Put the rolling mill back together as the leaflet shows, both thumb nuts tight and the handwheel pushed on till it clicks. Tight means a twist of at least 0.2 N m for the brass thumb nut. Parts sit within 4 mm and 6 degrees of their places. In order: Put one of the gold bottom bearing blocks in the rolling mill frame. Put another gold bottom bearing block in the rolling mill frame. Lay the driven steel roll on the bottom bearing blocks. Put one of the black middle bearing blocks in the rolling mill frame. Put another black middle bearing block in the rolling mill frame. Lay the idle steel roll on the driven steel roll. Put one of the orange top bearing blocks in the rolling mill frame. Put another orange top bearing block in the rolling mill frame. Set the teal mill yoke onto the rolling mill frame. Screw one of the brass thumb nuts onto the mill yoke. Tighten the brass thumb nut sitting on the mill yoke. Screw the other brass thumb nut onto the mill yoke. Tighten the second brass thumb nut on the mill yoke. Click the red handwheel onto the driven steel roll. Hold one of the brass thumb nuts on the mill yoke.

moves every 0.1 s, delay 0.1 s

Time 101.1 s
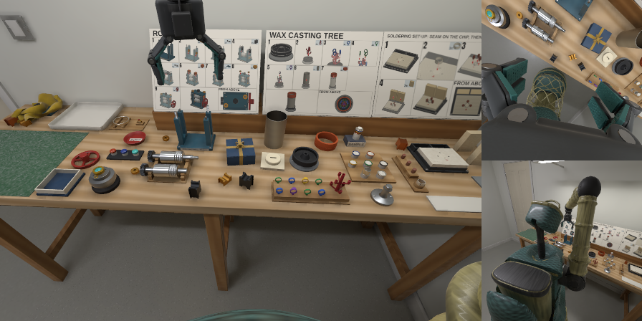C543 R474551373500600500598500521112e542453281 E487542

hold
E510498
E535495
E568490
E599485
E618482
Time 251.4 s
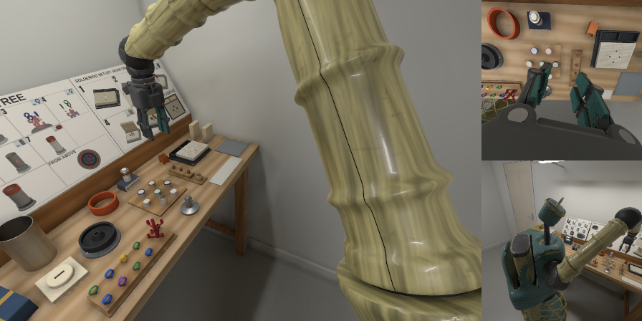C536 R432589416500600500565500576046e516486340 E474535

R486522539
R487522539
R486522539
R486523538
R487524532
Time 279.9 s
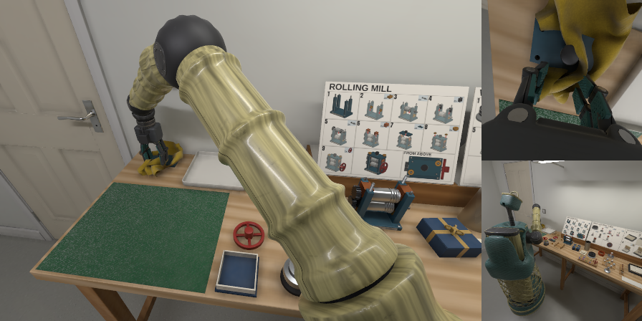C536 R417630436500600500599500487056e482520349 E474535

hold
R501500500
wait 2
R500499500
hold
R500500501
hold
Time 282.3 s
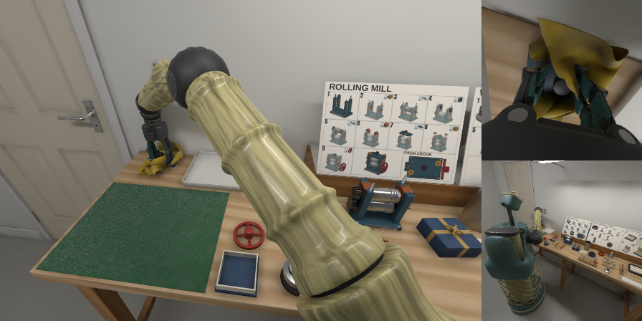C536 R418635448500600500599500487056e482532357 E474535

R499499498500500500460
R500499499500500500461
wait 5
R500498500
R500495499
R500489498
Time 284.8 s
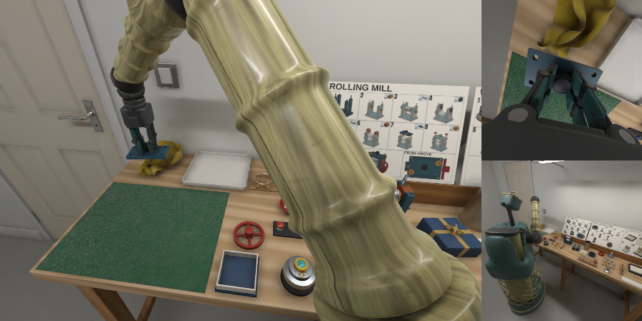C536 R422603415499600500600500505028e493492333 E474535

R522485475499485500500
R522485475500485499500
R522485475500485499500
R520485475500485500500
R521486475500485500500e531482492
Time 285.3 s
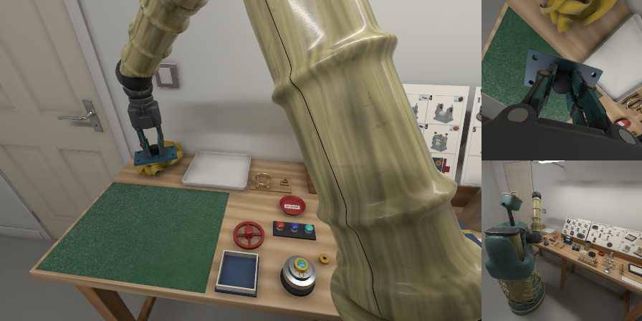C536 R434597401500600500594500534028e506479326 E474535

R522487475499485500500e531484492
R522487476499485500500e529485491
R521487476500486500500e529486490
R519488478500487500500
R517489481500488500500
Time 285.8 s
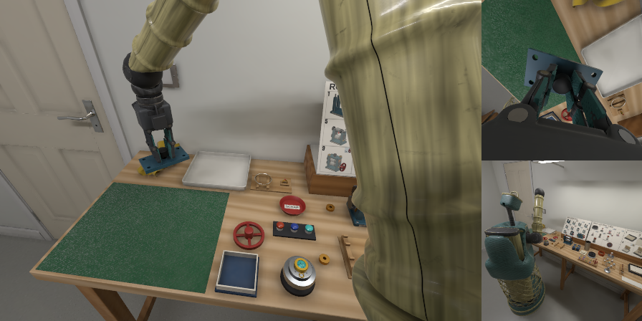C536 R445592388500600500580500559028e523470320 E474535

R511492488500492499500
R505495493499496499500
R501496497
hold
hold
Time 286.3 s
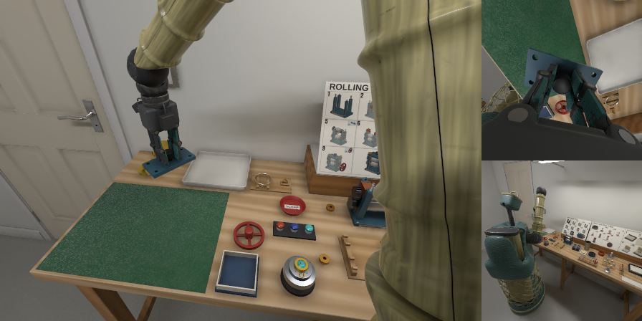C536 R451589382500600500572500569028e530467318 E474535

hold
B500500499
B500500494
B500500486
B500500476
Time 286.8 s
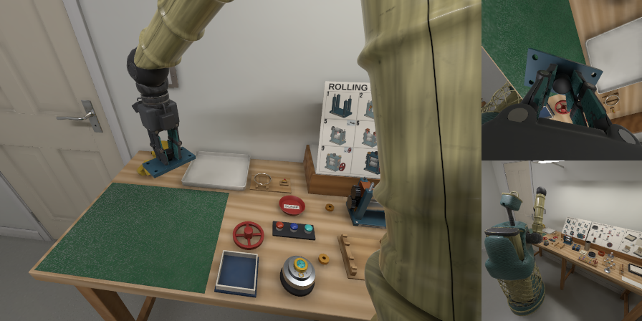C536 R451589382501600500572500569028e530467318 E474535

R502497500 B500500465
B500500456
B500500448
R501497499 B500500441
B500500434
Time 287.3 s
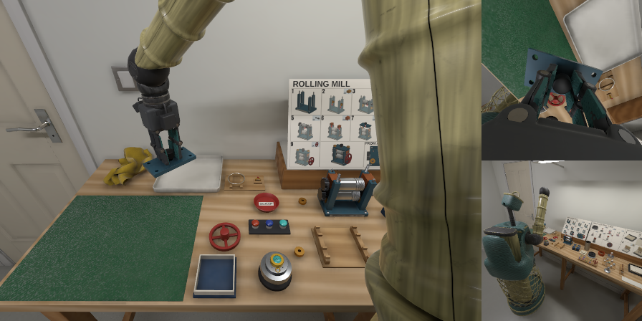C536 R451589382500600500572500569028e530467318 E474535

B500500429
B500500425
R501497499 B500500423
B500500421
B500500421
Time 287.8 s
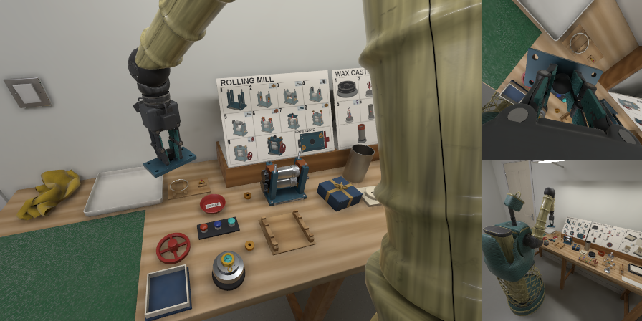C536 R451589382500600499572500569028e531467318 E474535

B500500423
B500500427
R499497499501500500500 B500500430
B500500435
B500500442
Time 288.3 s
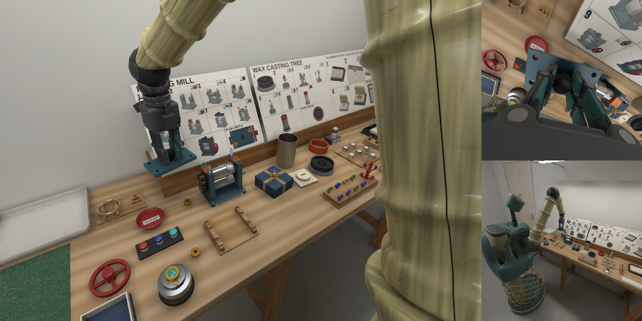C536 R451589382500600500572500569028e531467318 E474535

R499497499 B500500451
B500500459
R498497499 B500500468
B500500478
B500500489
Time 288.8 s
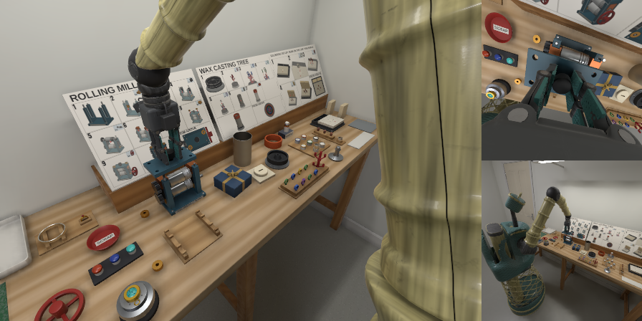C536 R451589382500600500572500569028e530467318 E474535

R498497499
hold
hold
hold
R499497501
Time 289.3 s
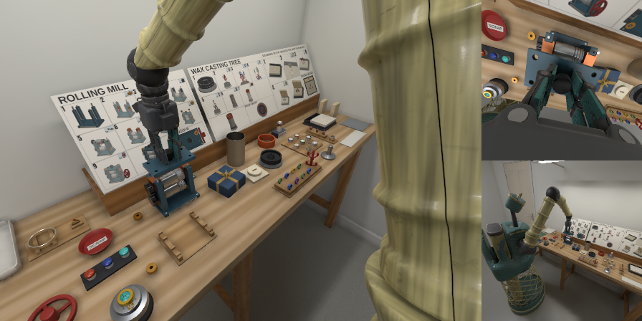C536 R451589382500600500572500569028e530467317 E474535

R497498503
R494501507500499499500
R492503512
R490504514
R491505513499499500500
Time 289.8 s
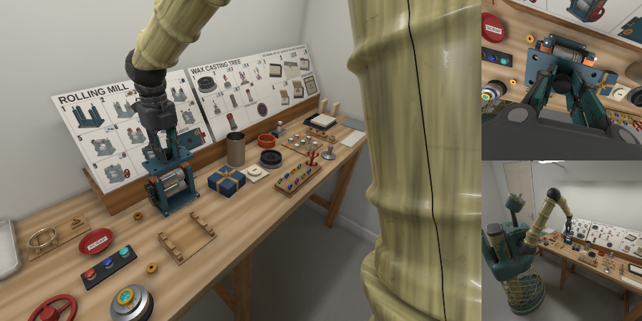C536 R448590385501600500571499570028e527469320 E474535

R494505508
R498504504
R500502501
hold
R500498499
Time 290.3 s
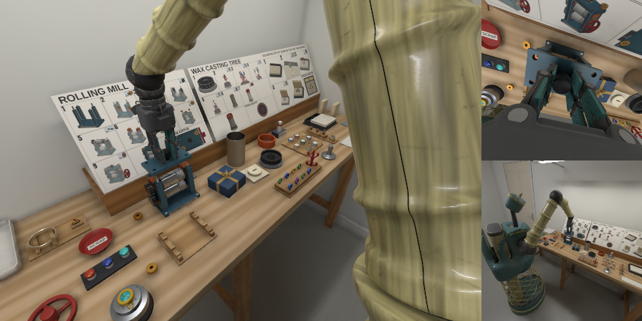C536 R446594390501600499571500571028e524473325 E474535

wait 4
R500497499
hold
hold
R500498499
R500500499
R500501499
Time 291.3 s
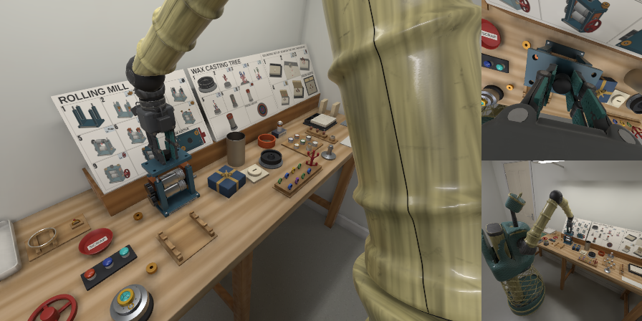C536 R446595390501600499571500571028e524473325 E474535

R500501499
R500501500
R500501500
R500500499
R500500499
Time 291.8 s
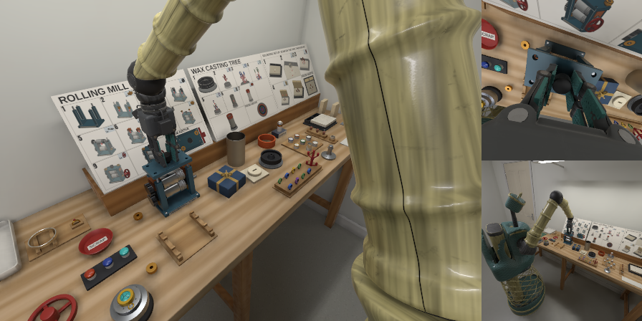C536 R446597390501600499571500571028e523474326 E474535

hold
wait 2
R500497499
R500498499
R500500500
R500501500
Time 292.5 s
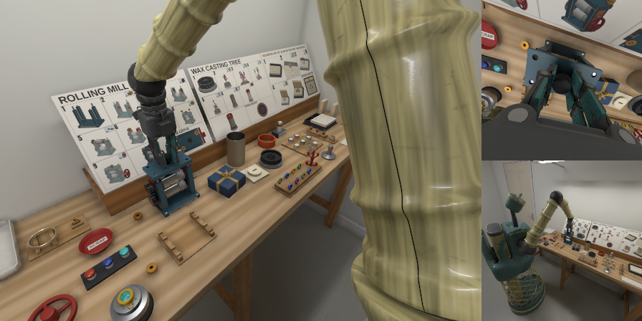C536 R446598389501600499571500571028e523474326 E474535

R500502499
R500503499
R500504499
R500504499
R500503499
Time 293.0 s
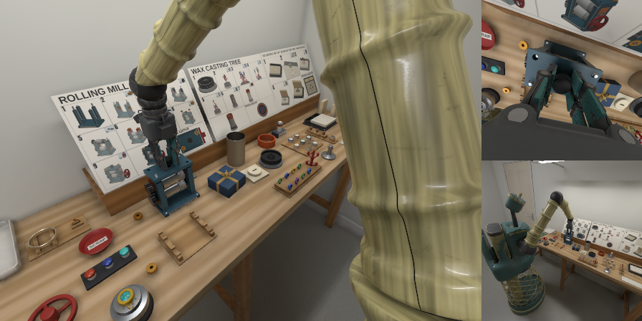C536 R446601390501600499571500571028e522475327 E474535

R501502499
R501501499
R500501500
hold
hold
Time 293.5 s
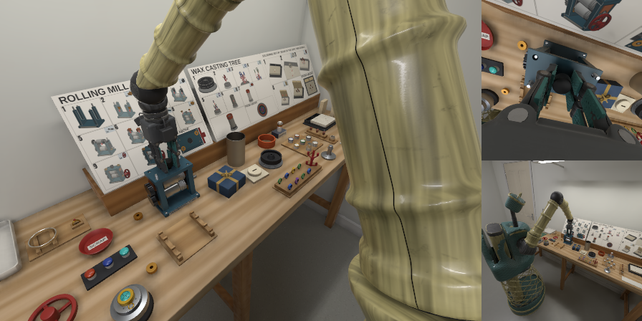C536 R446602390501600499571500571028e521475328 E474535

R500502500500500499518
R500501500
hold
hold
hold
hold
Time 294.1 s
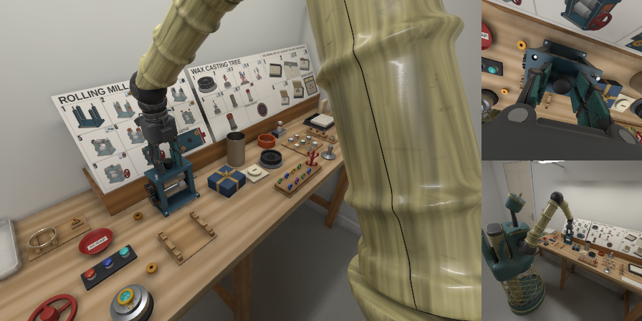C536 R446602390502600499571499571046e521475328 E474535

hold
R500498500
R500496500
R500490499
R500485499
R500483499
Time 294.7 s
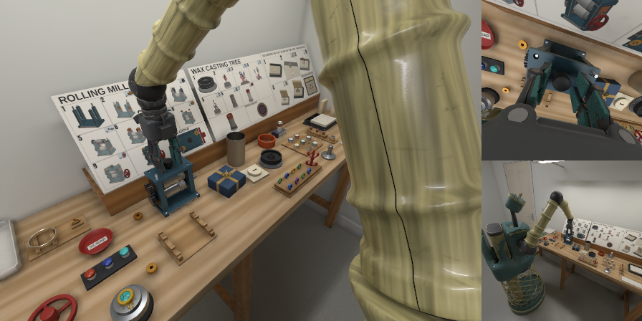C536 R446600390502600499571499571046e521475327 E474535

R500483500
R500488500
R500494500
hold
hold
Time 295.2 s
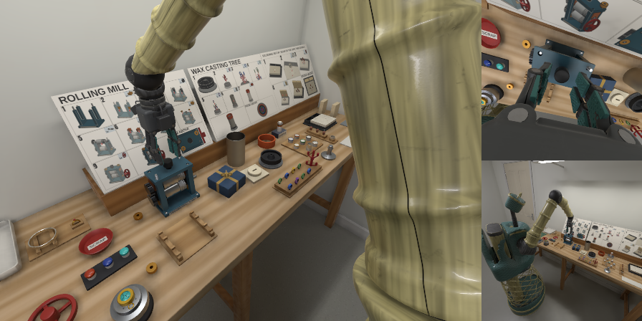C536 R446593390502600499571499571046e523472324 E474535

hold
R496500497500500500492
R491500493
R481500484
R470499476500500501500e484499491
R463499470e480499489
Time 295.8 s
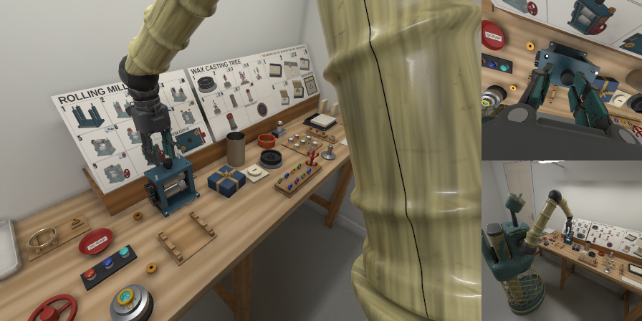C536 R442593386502600499571499571038e520472322 E474535

R462500468501500501500e477499486
R464503469
R469507474500500501500
R480515484
R491524493
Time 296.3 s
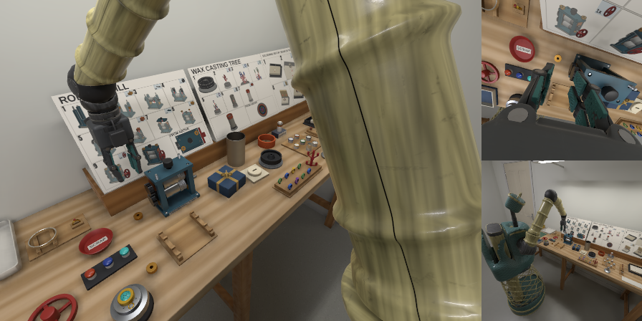C536 R422595370501600500571499571038e508472316 E474535

R497531498
R499533500
R500533500
R501533500
R501533501
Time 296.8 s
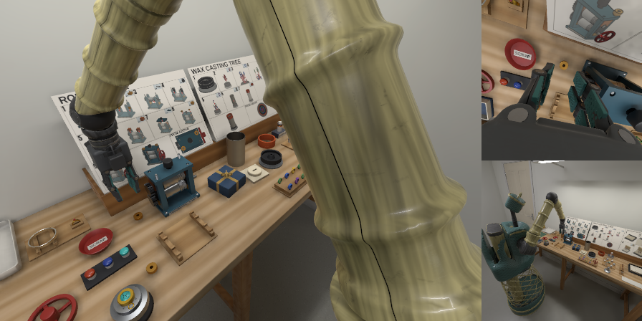C536 R420611368500600500571500571038e500478320 E474535

R501533502
R501531502
R501527501
R501518500
R500509500
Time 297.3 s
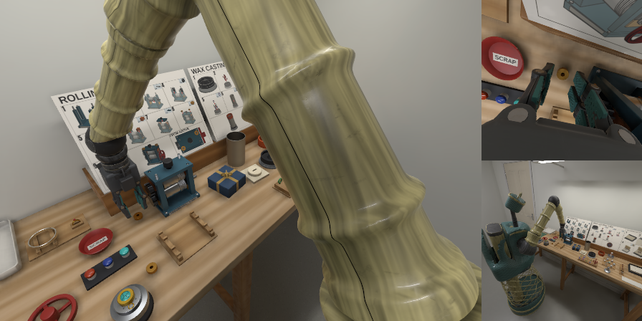C536 R420629369500600500571500571038e493486325 E474535

R500503500
hold
hold
R500501500
R500503500
R500506500
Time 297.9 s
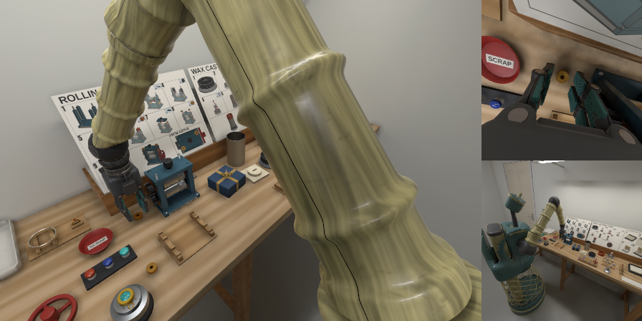C536 R420631369500600500571500571038e492487326 E474535

R500509500
R501511500
R501510500
R500507500
R500504500
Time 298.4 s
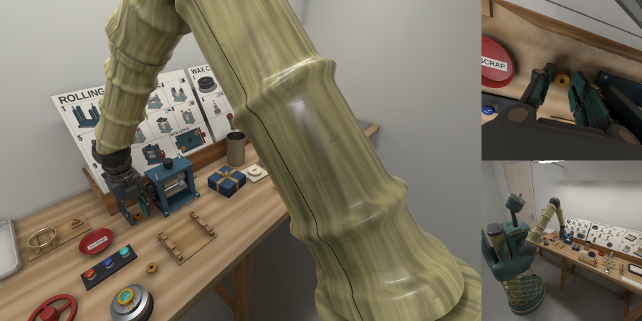C536 R421636369500600500571500571038e490489327 E474535

hold
hold
R500499500500500500477
hold
hold
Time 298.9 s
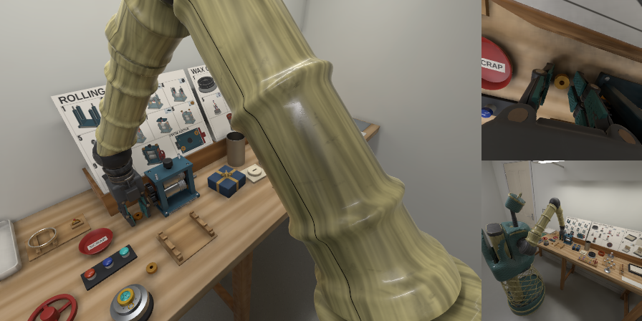C536 R421637370500600500571500571032e489490328 E474535

hold
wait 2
R500498500500500500492
R501494500
R501485500
R500476499
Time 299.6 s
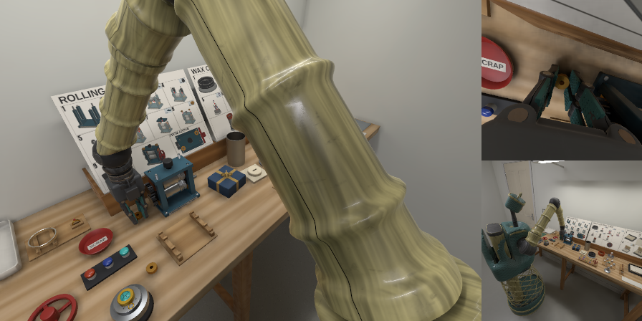C536 R421636370500600500571500571022e490489327 E474535

R500470499
R500467498e516485492
R499464499
R499462500
R499460501
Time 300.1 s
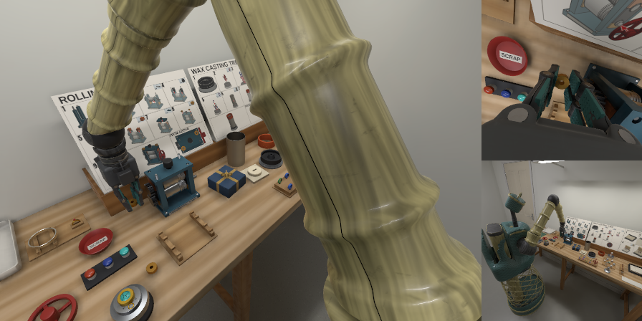C536 R421620369500600500571500571022e497481322 E474535

R499460500
R499462500
R500466500
R500477500
R500489500
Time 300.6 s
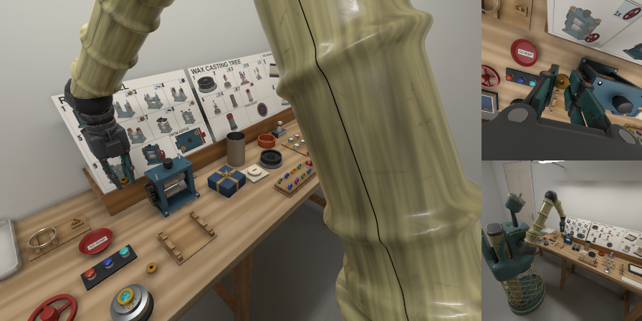C536 R420599369500600500571500571022e505474316 E474535

R500497500
hold
hold
R501500500500496500500
R501501501500491500500
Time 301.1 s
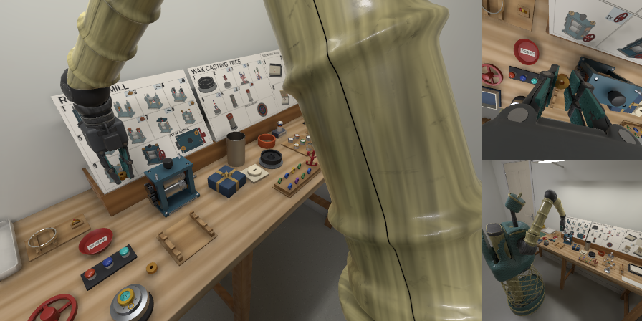C536 R420596369500600500571500571022e506473315 E474535

R503500501500487500500
R504499501500484500500
R505498501500482500500
R505499501500481500500
R504499501500481500500e516504515
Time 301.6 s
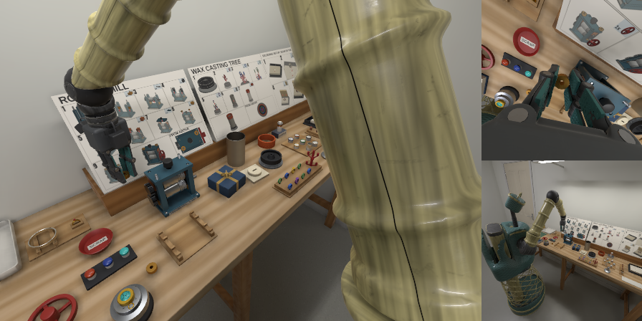C536 R422596370500600500550500586022e511474320 E474535

R504499501500482500500
R504499502500482500500
R505499502500482500500
R505499501500482500500
R504499501500482500500
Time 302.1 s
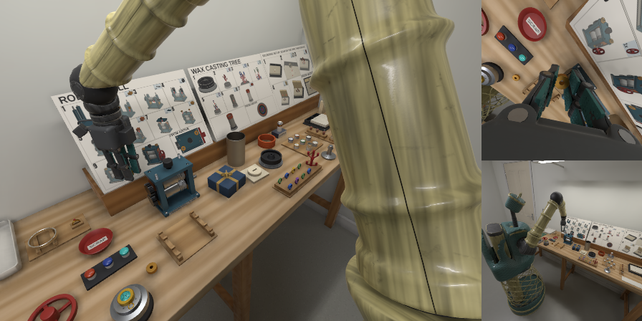C536 R425595371500600500517500599022e519476328 E474535

R504499502500482500500
R504500501500481500500
R505500501500481500500
R505499502500482500500
R504499502500482500500
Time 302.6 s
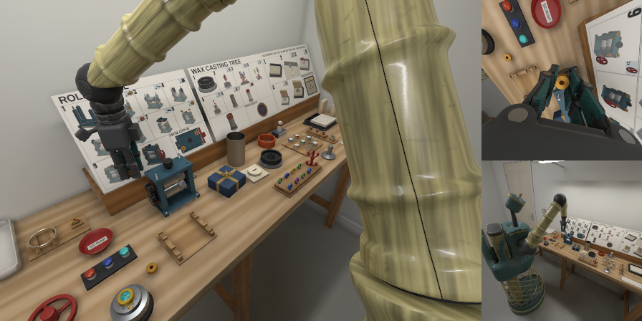C536 R427595372500600500481500598022e526479334 E474535

R504500501500482500500
R504500501500482500500e513509514
R504499501500482500500
R505500502500482500500
R504500502500482500500
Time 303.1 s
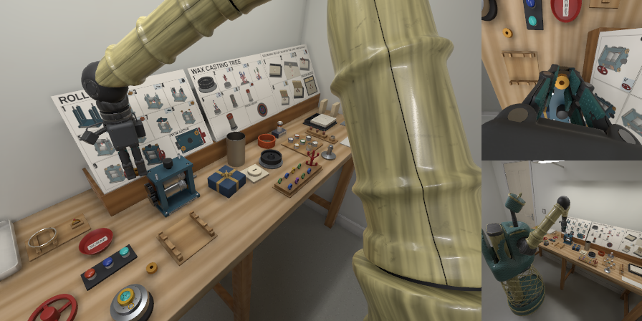C536 R429595373500600500448500586022e532483341 E474535

R504500501500482500500
R505499501500481500500
R505499501500481500500
R504499501500482500500
R504499501500482500500
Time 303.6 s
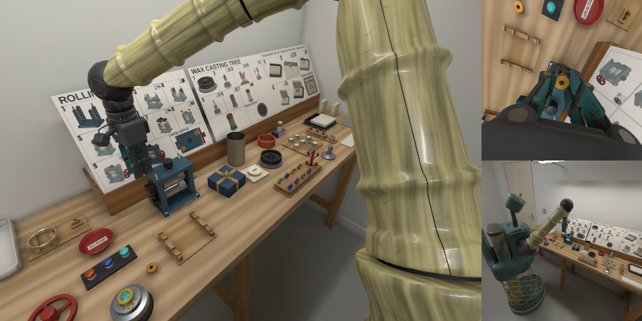C536 R432595373500600500421500562022e539487346 E474535

R504499501500482500500
R505499502500482500500
R505500501500482500500e510511511
R504500501500482500500
R504499501500482500500
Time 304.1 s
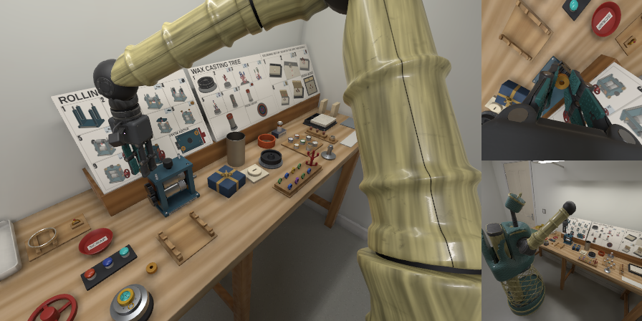C536 R435594374500600500405500531022e544492351 E474535

R504499501500481499500
R504500501500481500500
R504500502500482500500
R505499502500482500500
R504498501500482500500
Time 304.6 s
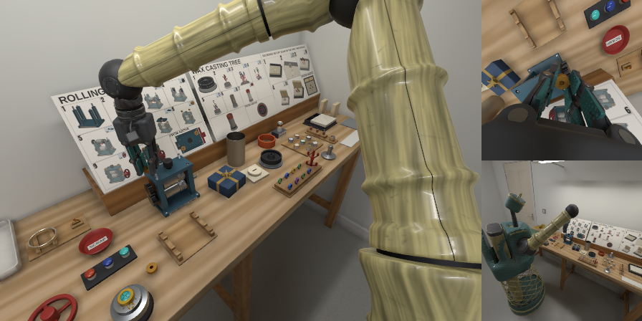C536 R437594375500600500400500495022e549496355 E474535

R504499501500482500500e509511509
R504500502500482500500
R504500502500483500500
R504499501500486500500
R502499500500490500500
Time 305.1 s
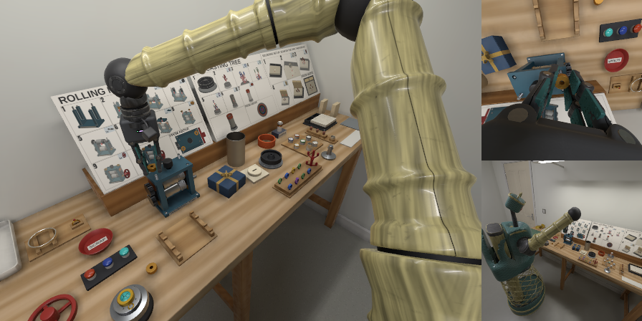C536 R440594376500600500408500462022e554502359 E474535

R501500500500494500500
R500500500
hold
hold
R500500499
R500501499
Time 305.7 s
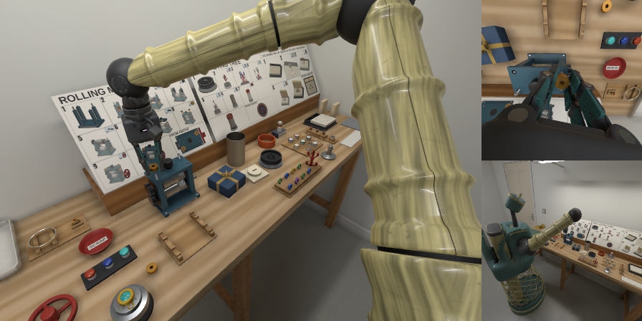C536 R440594376500600500412500452022e555503360 E474535

R500504500
R500507500
R500508499
R501507499
R501504499
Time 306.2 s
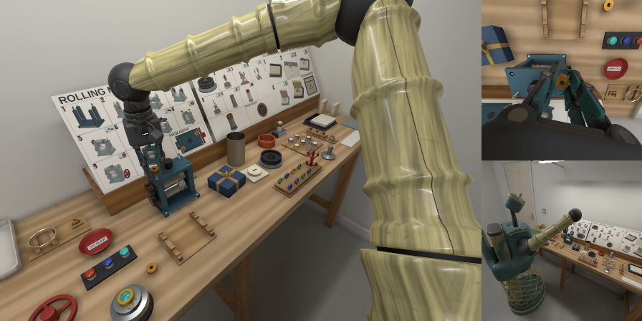C536 R440597376500600500412500453022e555503361 E474535

R501502500
hold
hold
R499500500
R499501500
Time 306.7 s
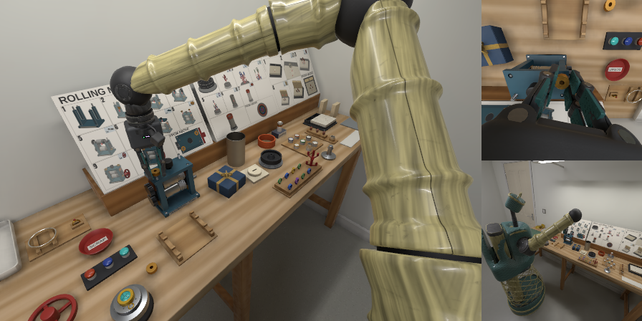C536 R441598376500600500412500453022e555504361 E474535

R499502499
R500502499
R500502499
R500502499
R500502499
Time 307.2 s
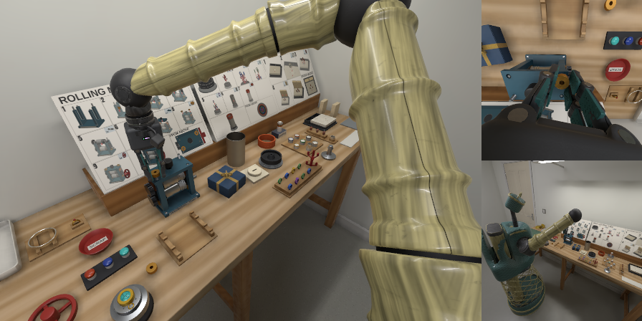C536 R440599376499600500412500453022e554504361 E474535

hold
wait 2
R499501499
hold
R499502499
R499502499
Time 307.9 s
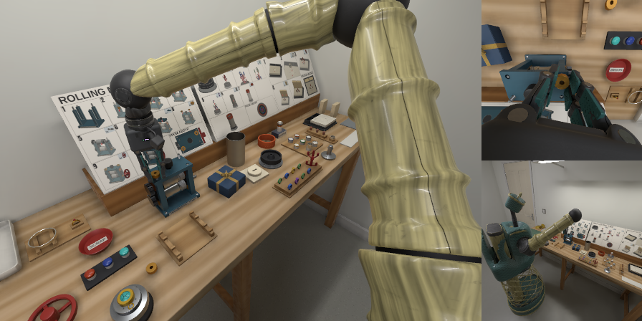C536 R440600376500600500412500453022e554504361 E474535

hold
hold
R499500498
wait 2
R498501498
R498502498
R498503498
R498504498e499505503
hold
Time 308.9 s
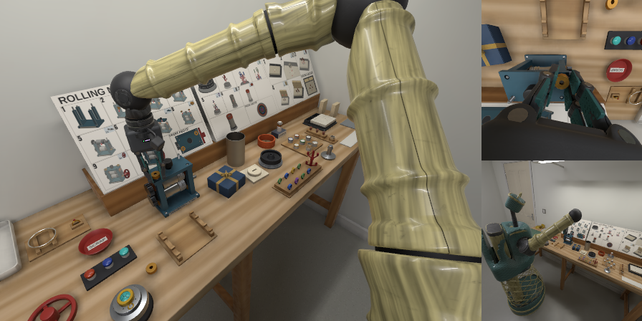C536 R440601376500600500412500453022e553504361 E474535

hold
hold
R499503499499507500500
R499502499499516500500
R499501499500527500500
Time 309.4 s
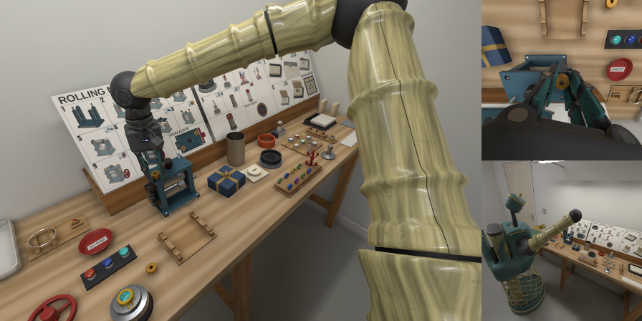C536 R440601376500600500410500456022e553504362 E474535

R499501499500537500500
R499501499500542500500e491483487
R499501499500543500500
R499501499500543500500
R499501499500543500500
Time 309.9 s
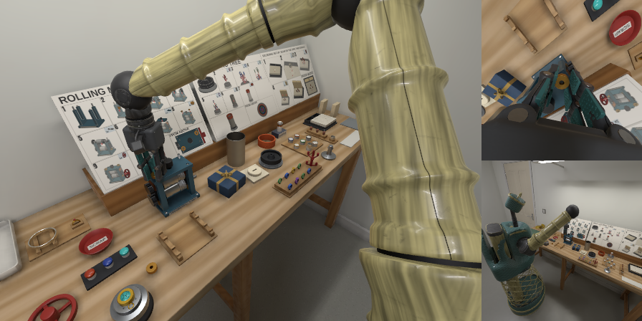C536 R440601376500600500402500522022e549496355 E474535

R499501499500543500500
R499501499500542500500e485482481
R499501499500542500500
R499500499500542499500
R499500499500543499500
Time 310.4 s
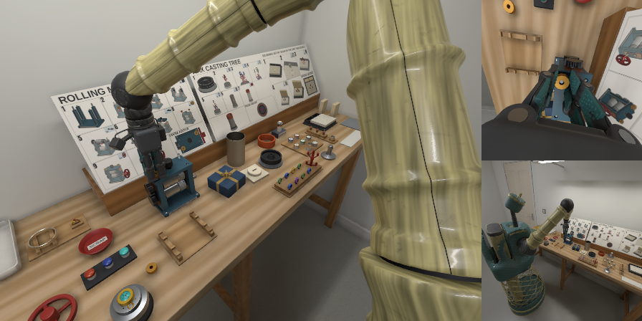C536 R440601376499600500449500586022e541485344 E474535

R499500499500543500500e480484477
R500500499500542500500
R500500500500542500500
R499500499500542499500
R499500499500540499500
